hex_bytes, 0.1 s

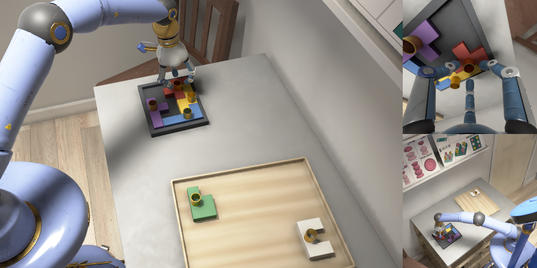R -65 798 827, 11 99 3, 69 -10 72, 42, tips 0 -30 147, 25 14 147, -25 15 147. Base. Camera 864, 1 79 61, 100 -1 0

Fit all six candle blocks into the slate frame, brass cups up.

7B67EF79B800800800B41800800800800800800800800800800800800
